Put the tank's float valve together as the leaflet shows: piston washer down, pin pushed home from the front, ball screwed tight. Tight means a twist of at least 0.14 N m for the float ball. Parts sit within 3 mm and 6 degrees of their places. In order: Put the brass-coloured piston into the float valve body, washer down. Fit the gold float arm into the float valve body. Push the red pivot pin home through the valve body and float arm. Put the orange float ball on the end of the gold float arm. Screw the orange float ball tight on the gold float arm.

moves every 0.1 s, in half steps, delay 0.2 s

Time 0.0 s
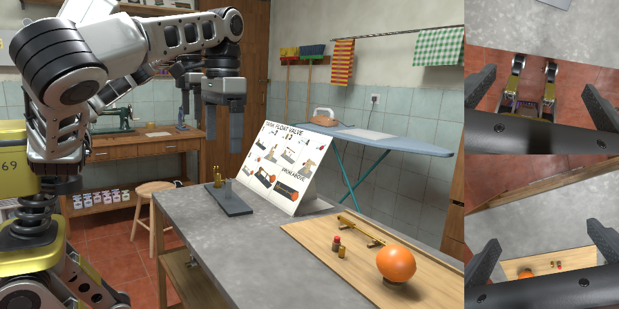C515 R495535399500600500459500591110e447498348 L470534490500600500541500409110e419500537

hold
E490506
E466520
E433539
E400558
E377571
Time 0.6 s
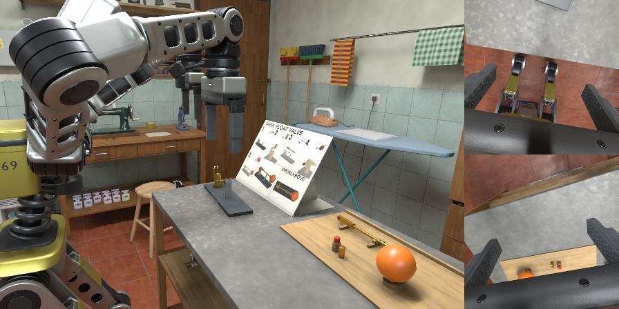C515 R495535399500600500459500591110e447498348 L470534490500600500541500409110e419500537

E370575
E380570
E406555
E442534
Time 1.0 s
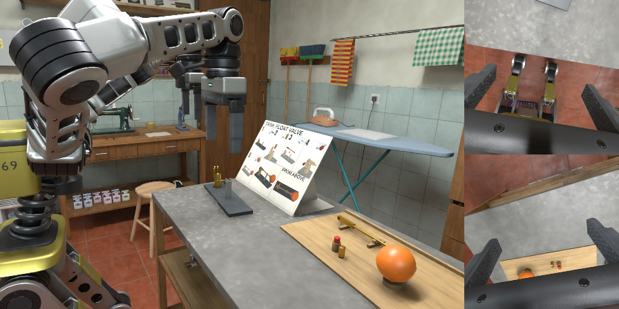C515 R495535399500600500459500591110e447498348 L470534490500600500541500409110e419500537

hold
hold
hold
hold
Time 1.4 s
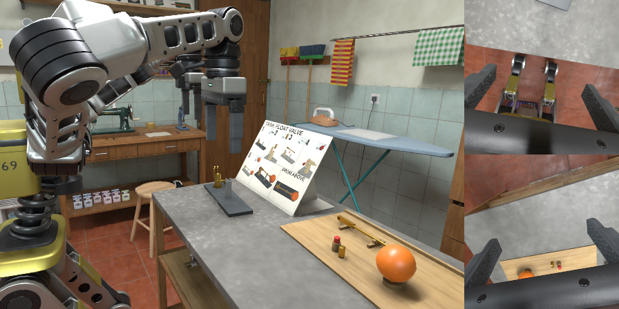C515 R495535399500600500459500591110e447498348 L470534490500600500541500409110e419500537

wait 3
B500500503
B500500509
B500500516
B500500523
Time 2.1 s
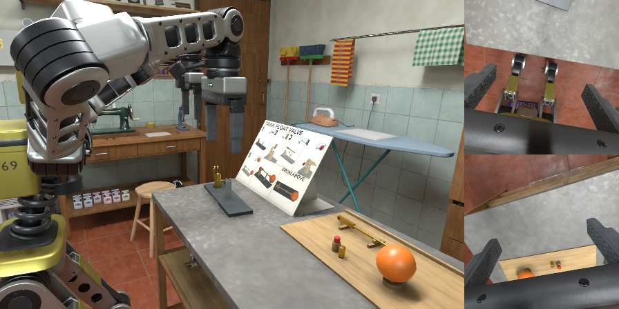C515 R496535400500600500458500591110e448498348 L469534491500600500542500409110e418500538

R501500502 B500500529
B500500536
L499500503 B500500542
B500500548
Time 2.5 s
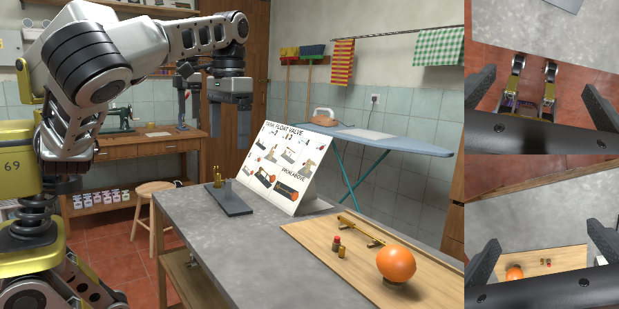C515 R498535408500600500452500588110e454498352 L466534497500600500548500413110e413500540

B500500553
B500500558
B500500563
R499500502 B500500567
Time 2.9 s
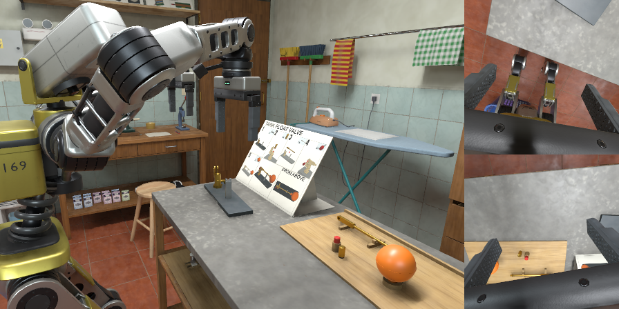C515 R503535426500600500440500580110e466498364 L457534509500600500561500421110e399500544

B500500571
B500500575
B500500578
B500500581
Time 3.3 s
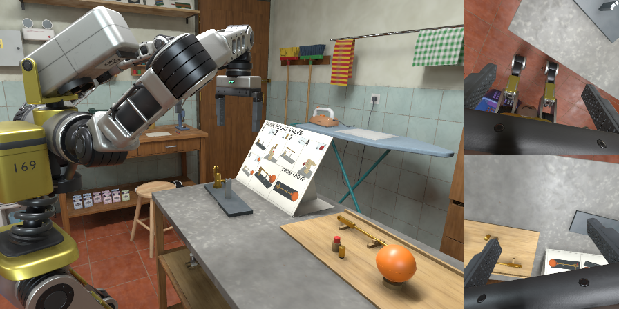C515 R503535455500600500423500564110e484498388 L440534525500600500577500437110e374500545

L498500500 B500500583
B500500585
B500500586
B500500587
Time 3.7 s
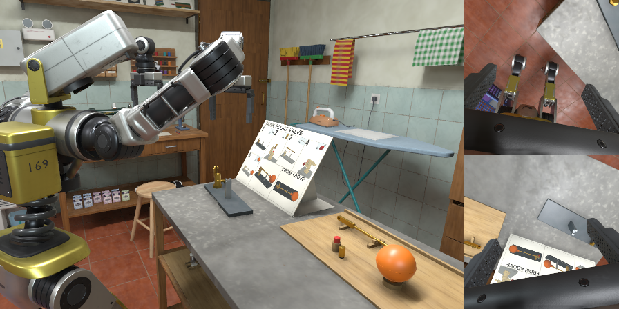C515 R497535485500600500410500543110e494498416 L418534538500600500591500458110e349500541

B500500586
B500500586
B500500585
B500500584
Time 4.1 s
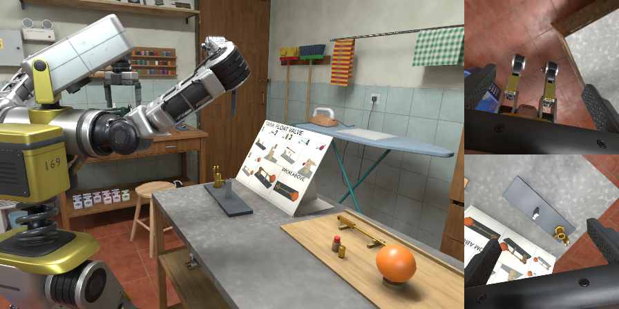C515 R483535514500600500402500518110e498498446 L393534545501600500598500482110e326500530

B500500581
B500500579
B500500576
B500500573
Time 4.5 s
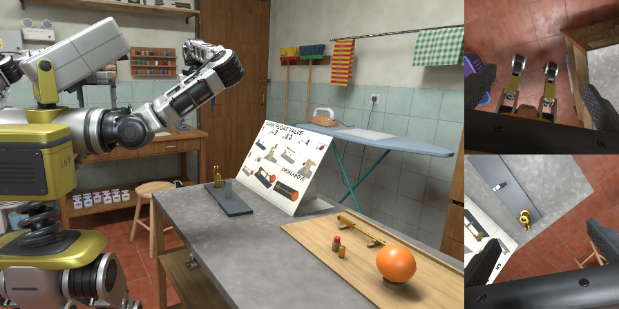C515 R463535537500600500400500494110e494498475 L369534545500600500600500506110e307500515

B500500568
B500500564
B500500559
L501500502 B500500554
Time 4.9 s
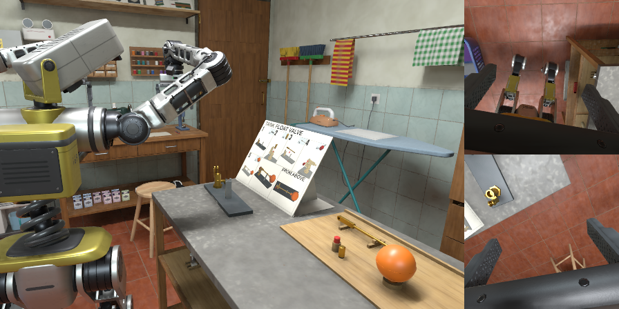C515 R442535552500600500404500474110e486498498 L348534541500600500596499527110e294500498

B500500549
R503500501 B500500543
B500500537
L502500499 B500500531
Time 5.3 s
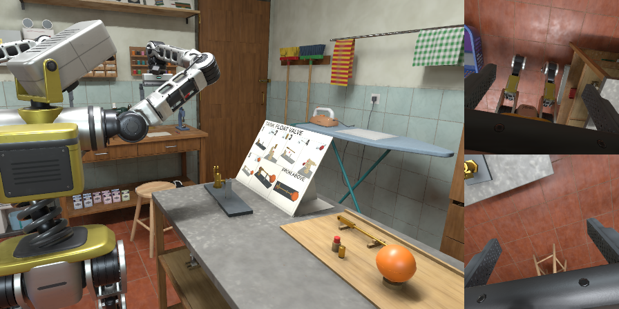C515 R427535560500600500408500461110e479498510 L336534536500600500592500539110e288500488

B500500525
B500500518
R502500499 L503500501 B500500511
hold
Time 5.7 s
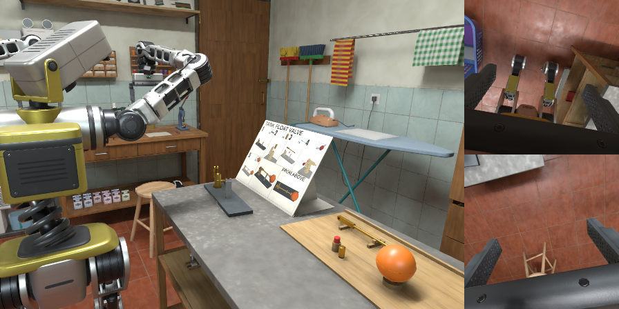C515 R417535564500600500412500453110e471498520 L328534532500600500588500548110e284500478

B494500501
B482500500
L501498497 B469500500
B458500500
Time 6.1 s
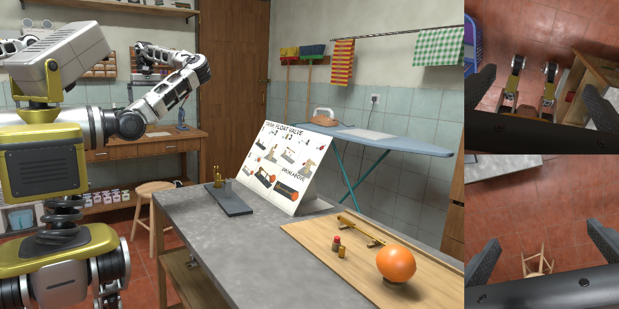C515 R417536562500600500412500452110e472498518 L328534530500600500587500549110e286500475

B448500500
B441500500
B437500500
B435500501
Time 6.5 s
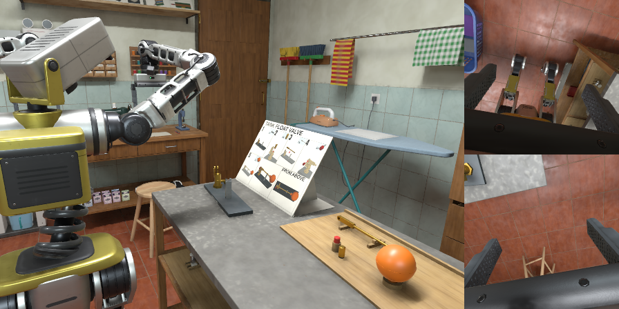C515 R426536546500600500412500452110e479498506 L337534514500600500587500548110e292500462

B435500501
B438500500
B444500500
B453500500
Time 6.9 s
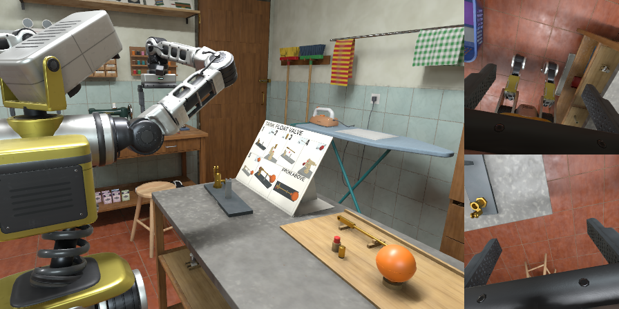C515 R441535519500600500412500452110e496498476 L352534486500600500587500549110e309500432

B463500500
B475500500
B487500500
B497500495
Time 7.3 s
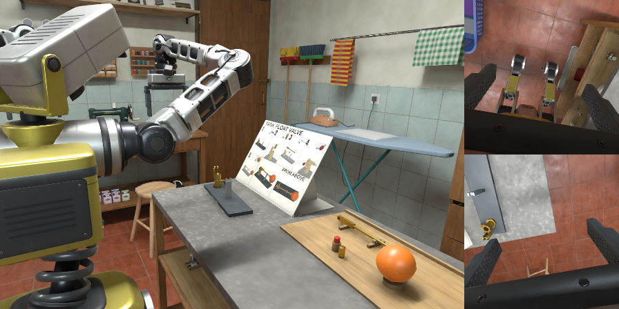C515 R449535504500600500412500452110e504498461 L360534471500600501587500549110e317500418

B501500481
B501500463
R504500498 B499500447
R505500497 L504498500 B499500438
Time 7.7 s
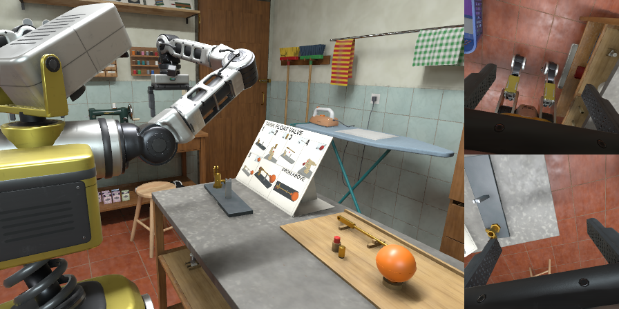C515 R453535503500600500411500455110e506498458 L363534473500600500589499545110e318500419

L503500501 B499500437
B500500443
B500500454
B500500471
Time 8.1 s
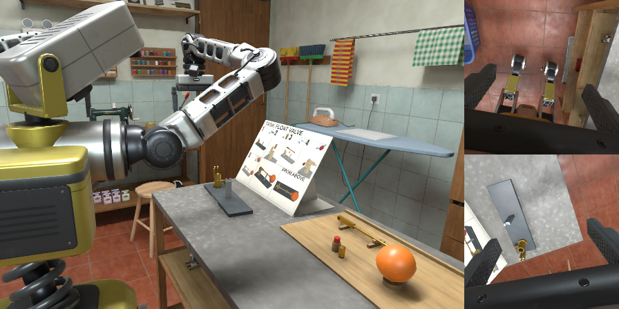C515 R474535493500600500404500472110e517499441 L381534480500600500596500529110e326500435

R498500501 L497500500
R496498501
hold
hold
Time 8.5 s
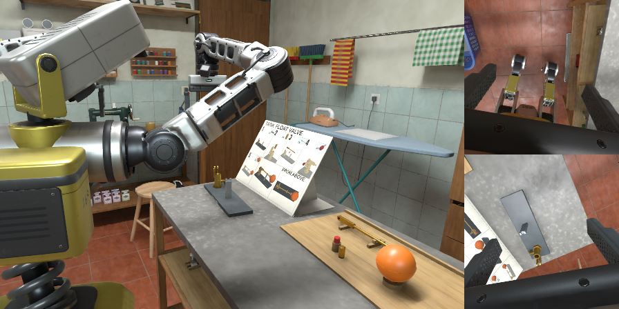C515 R482535488500600500402500479110e522499431 L387534482500600500598500522110e331500443

hold
E501496
E510476
E524445
